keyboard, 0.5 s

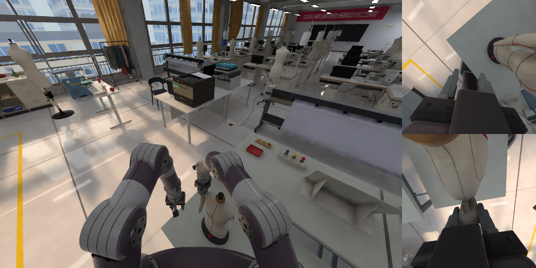R 13 785 442, 0 100 0, -69 0 -72, 42. L -129 780 339, 0 100 0, 100 0 1, 47. Base. Camera 1176, 0 62 79, 100 0 0

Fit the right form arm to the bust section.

R> a1 f2 w2 x11
